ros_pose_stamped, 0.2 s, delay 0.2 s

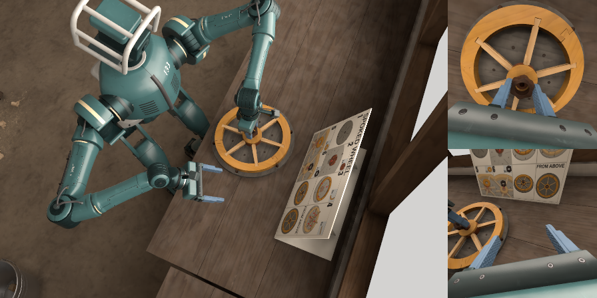R 488 -109 935, 55 55 -62, 71 -71 0, 91. L 421 133 878, 0 0 -100, 31 -95 0, 41. Base. Camera 889 -318 2081, -37 25 -90, 74 66 -12
right_pose: {position: {x: 0.4884, y: -0.1087, z: 0.9346}, orientation: {x: -0.832, y: -0.345, z: -0.402, w: 0.167}}
right_gripper: {position: 0.0912}
left_pose: {position: {x: 0.4213, y: 0.1327, z: 0.8782}, orientation: {x: -0.987, y: -0.158, z: 0.001, w: 0.002}}
left_gripper: {position: 0.0414}
base: {forward: 0.0000, left: 0.0000, turn_left: 0.000}

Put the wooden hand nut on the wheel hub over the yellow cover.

right_pose: {position: {x: 0.4883, y: -0.1087, z: 0.9346}, orientation: {x: -0.832, y: -0.345, z: -0.402, w: 0.167}}
left_pose: {position: {x: 0.4211, y: 0.1327, z: 0.8706}, orientation: {x: -0.987, y: -0.158, z: 0.001, w: 0.002}}
left_gripper: {position: 0.0318}
